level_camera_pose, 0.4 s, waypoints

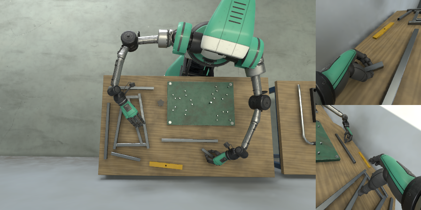R -118 1044 60, 26 90 -35, 55 -43 -72, 96, tips 15 -12 123, 21 106 124, 4 106 125, -13 107 122, -28 104 102. L 347 1182 -185, -37 90 22, 59 5 80, 17, tips 15 -30 125, 24 -63 126, 6 -63 125, -10 -40 66, -21 -39 60. Base. Camera 1200, 0 99 12, 100 0 0
R470761265526590465555457428096t500500500i500500500m500500500r500500500l500500500 L587795204463590522559505580017t500500500i500500500m500500500r500500500l500500500 B500500500

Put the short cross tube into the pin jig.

R470761265525590465555457428096 L587796204463590522560505580000t503472488i497516494m499513494r500500497l501500497 B500499500
